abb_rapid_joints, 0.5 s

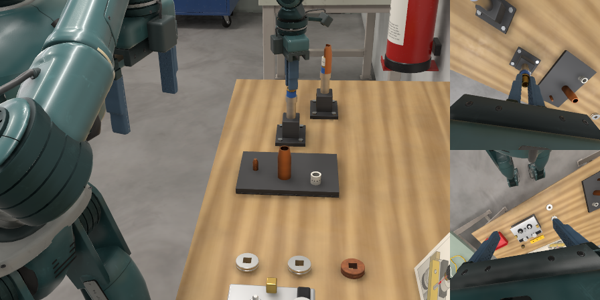R joints 103 18 -60 114 -63 114 -74, 285 -44 372, 0 0 -100, 0 100 0, 110. L joints 40 111 -59 106 102 -69 -148, 277 559 143, 1 0 -100, 57 -82 0, 14. Torso joints 448. Base. Camera 667 -611 695, -38 78 -51, 91 41 -4
T_ROB_R: MoveAbsJ [102.9,18.3,-60.2,114.5,-62.6,114.1,-74.5], vmax, fine, tool0;
T_ROB_R: g_MoveTo 110.0;
T_ROB_L: MoveAbsJ [40.0,111.4,-59.5,105.8,101.6,-68.9,-148.3], vmax, fine, tool0;
T_ROB_L: g_MoveTo 13.6;
Set_torso [447.7];
Set_base [0.0,0.0,0.0];

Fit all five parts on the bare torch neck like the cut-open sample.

T_ROB_L: MoveAbsJ [40.0,111.4,-59.5,105.8,101.6,-68.9,-148.4], vmax, fine, tool0;
T_ROB_L: g_MoveTo 28.6;
